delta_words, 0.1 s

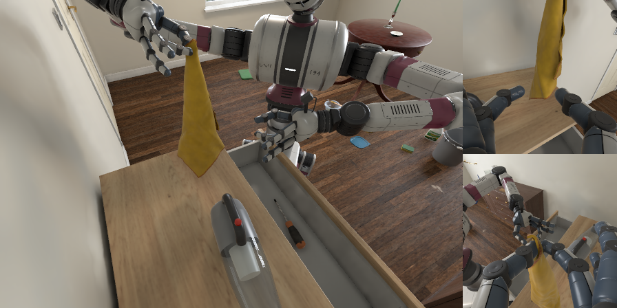R -99 214 529, 83 41 -37, -40 0 -91, 0, tips 0 -8 145, 23 78 145, 0 7 149, -23 77 145. L 81 414 497, -99 15 5, 5 0 100, 40, tips 0 30 145, 23 -101 131, 0 -28 147, -23 -101 131. Camera 826, 0 73 69, 100 0 0

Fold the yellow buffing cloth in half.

R left 1 up 2 near 1 tipaway 1 ccw 7 tipleft 2t500529481i500501500m500455465r500501500 L left 26 down 15 away 2 cw 6 tipright 2 open 1t500500500i500498498m500500500r500498498
